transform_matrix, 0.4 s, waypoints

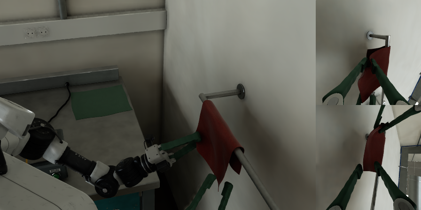R 541 -298 1119, 75 -8 66, -34 81 48, 39. L 660 -179 1139, 51 -69 51, -53 21 82, 6. Camera -129 -471 1878, 70 39 -59, 49 -87 2
right matrix: 0.572 -0.340 0.746 0.541 0.582 0.810 -0.077 -0.298 -0.578 0.478 0.661 1.119; gripper: 0.039
left matrix: 0.675 -0.531 0.512 0.660 0.689 0.206 -0.695 -0.179 0.264 0.822 0.505 1.139; gripper: 0.006

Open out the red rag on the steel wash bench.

right matrix: 0.573 -0.342 0.745 0.541 0.582 0.809 -0.076 -0.298 -0.577 0.478 0.662 1.119
left matrix: 0.675 -0.532 0.512 0.660 0.689 0.206 -0.695 -0.179 0.264 0.821 0.506 1.139; gripper: 0.005
